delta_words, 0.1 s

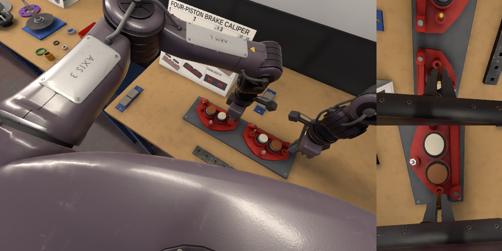R 381 554 171, 0 100 0, 55 0 84, 7. L 178 551 298, 0 100 0, -55 0 -83, 7. Base. Camera 659, 0 90 43, 100 0 0

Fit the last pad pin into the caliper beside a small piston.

R right 0 close 7 L right 2 down 2 away 5 tipaway 0 close 7 B500500500
